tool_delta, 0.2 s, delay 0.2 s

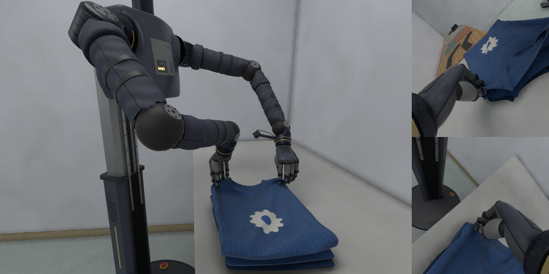R 36 354 742, 4 99 -15, -27 16 95, 0, tips 16 42 125, 22 53 126, 3 47 125, -13 47 122, -27 49 109. L 281 356 758, -2 99 -13, 12 13 98, 0, tips 16 -41 125, 22 -54 126, 4 -49 126, -12 -47 121, -28 -49 109. Base. Camera 447, 0 23 97, 100 2 0

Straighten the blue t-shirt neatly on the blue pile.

R498506508513499500500t504538478i497477489m502490493l500500500 L500503510508499500500t504460477i497523489m501513493r500499500l500500500 B500500500
